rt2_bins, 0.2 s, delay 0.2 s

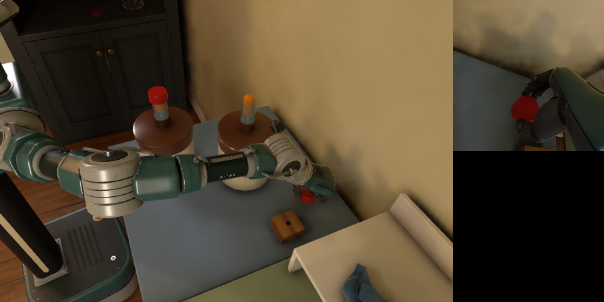R 639 -524 821, 6 11 -99, 93 -36 1, 36, tips 15 21 124, 24 72 125, 6 73 125, -10 43 56, -22 42 51. Camera 200 -848 1491, 35 59 -72, 87 -50 1

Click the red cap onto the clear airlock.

0 128 129 153 128 128 128 198 128 128 128 128 128 128 128 128 128 128 128 128 128 128 128
